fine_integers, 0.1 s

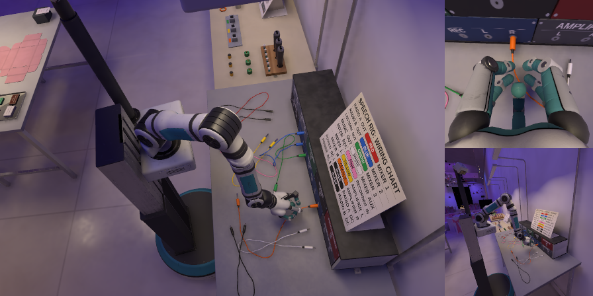R 520 -293 938, 67 -9 -74, -68 -50 -54, 26, tips 0 -25 147, 24 -8 147, 11 15 146, 12 -17 93, -17 -5 146. Base. Camera 264 -729 2225, 2 54 -84, 97 -23 -13
51978,-29268,93750,-23115,13868,-9584,2646,0,-2477,14664,2376,-799,14716,1067,1485,14626,1197,-1680,9300,-1728,-546,14620,0,0,0

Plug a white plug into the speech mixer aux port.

48186,-32667,93984,-23421,13024,-9380,2613,0,-2485,14664,2408,-797,14766,1084,1510,14639,1190,-1671,9302,-1734,-585,14533,-14,2,0
